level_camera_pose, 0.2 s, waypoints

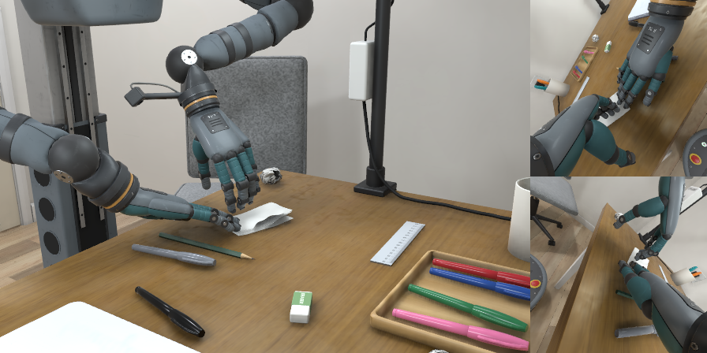R -142 375 767, 18 98 -4, 78 -12 62, 34, tips 55 104 74, 26 148 91, 3 158 96, -18 146 97, -40 123 85. L -81 310 890, 5 98 17, -55 -12 82, 81, tips 15 1 124, 21 -94 126, 4 -95 125, -12 -95 121, -28 -96 107. Camera 1085, 0 30 95, 100 2 0
R465594442518598496578488562034t500500500i500500500m500500500r500500500l500500500 L480578472505598517445488582081t500500500i500500500m500500500r500500500l500500500

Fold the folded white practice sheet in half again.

R464596441514599494578493562019t501500500i501496506m501495506r500499500
